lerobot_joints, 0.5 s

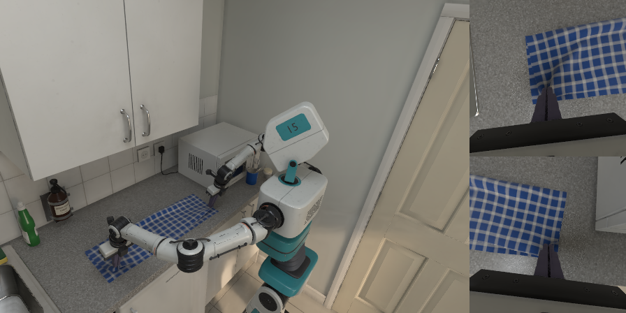R joints 109 3 -112 93 -89 68 92, 474 36 51, 29 -1 -96, -5 -100 0, 2. L joints 104 77 -111 70 -82 69 -12, 503 600 50, 29 -1 -96, -5 -100 -1, 2. Torso joints 394. Camera -302 992 1031, 50 -73 -47, -79 -60 10
{"right_j1.pos": 109.0, "right_j2.pos": 3.0, "right_j3.pos": -112.5, "right_j4.pos": 93.2, "right_j5.pos": -88.8, "right_j6.pos": 68.1, "right_j7.pos": 92.1, "right_grip.pos": 1, "left_j1.pos": 104.4, "left_j2.pos": 77.2, "left_j3.pos": -110.7, "left_j4.pos": 69.7, "left_j5.pos": -81.7, "left_j6.pos": 68.5, "left_j7.pos": -11.9, "left_grip.pos": 2, "t1.pos": 394.1}

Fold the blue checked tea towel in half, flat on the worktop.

{"right_j1.pos": 106.3, "right_j2.pos": 2.9, "right_j3.pos": -114.3, "right_j4.pos": 95.0, "right_j5.pos": -90.7, "right_j6.pos": 66.4, "right_j7.pos": 94.2, "right_grip.pos": 3, "left_j1.pos": 101.2, "left_j2.pos": 79.2, "left_j3.pos": -111.5, "left_j4.pos": 71.4, "left_j5.pos": -81.5, "left_j6.pos": 65.8, "left_j7.pos": -12.0, "left_grip.pos": 1, "t1.pos": 394.3}
